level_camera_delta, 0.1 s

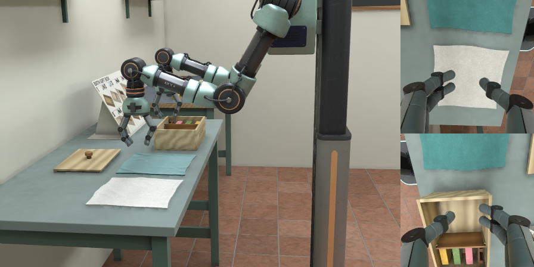R -143 412 2010, 1 100 -1, -99 1 15, 40, tips 0 -29 146, 12 28 147, -12 27 147. L -213 411 1578, 0 100 0, 99 0 -15, 40, tips 0 29 145, 12 -28 147, -12 -28 147. Base. Camera 563, -1 24 97, 100 2 0

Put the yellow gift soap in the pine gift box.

R500521500500500500501t500500500i500500500m500499500 L500521500t500500500i500500500m500500500 B500500500
